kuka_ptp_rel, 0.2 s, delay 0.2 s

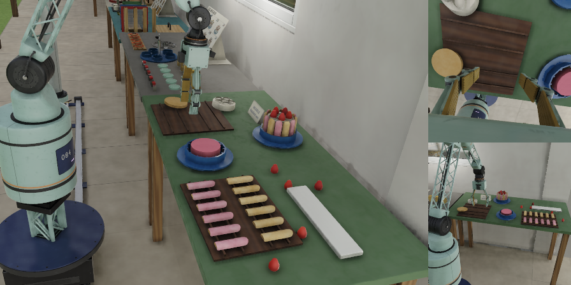R joints -18 23 120 -4 40 -11, 596 173 95, -5 -6 -100, 53 -85 2, 121. Torso joints 15. Base. Camera 1003 -1291 743, -17 86 -47, 97 23 7

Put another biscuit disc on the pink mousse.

PTP_REL {A1 -4.13, A2 0.10, A3 0.23, A4 -0.14, A5 0.38, A6 4.26}
GRIP(119.5)
